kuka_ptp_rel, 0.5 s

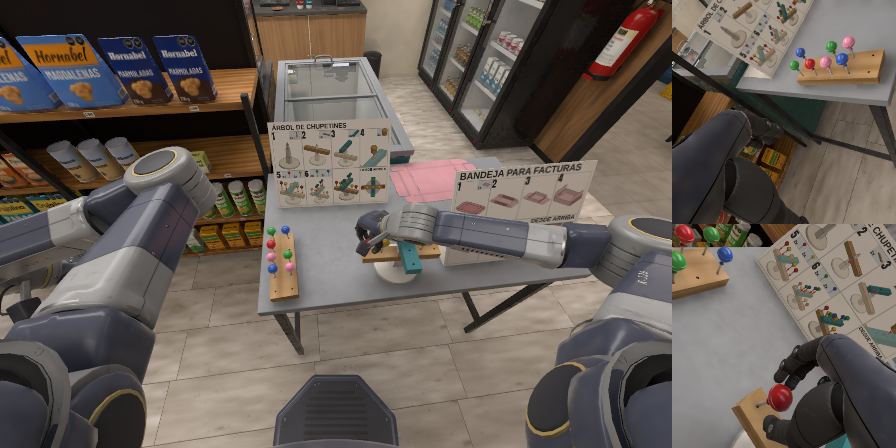R joints 44 77 -108 105 43 -51 49, 481 -91 956, 2 -4 -100, 87 50 0, 34, tips 15 22 124, 23 72 125, 6 71 125, -10 40 66, -21 39 59. L joints 10 85 98 101 -62 -113 -142, 335 438 1023, -1 0 -100, -84 55 1, 96, tips 15 12 123, 21 -106 124, 4 -106 125, -13 -107 122, -28 -104 102. Torso joints 667. Base. Head 0 52. Camera 109 0 1521, 61 0 -79, 0 -100 0

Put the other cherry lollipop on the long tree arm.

R: PTP_REL {A1 -8.26, A2 5.10, A3 4.83, A4 -2.06, A5 8.64, A6 -1.60, A7 -2.20}
R: GRIP(34.3)
L: PTP_REL {A1 0.00, A2 0.12, A3 -0.14, A4 -0.06, A5 -0.12, A6 -0.07, A7 0.12}
SET_torso({t1 -1.3})
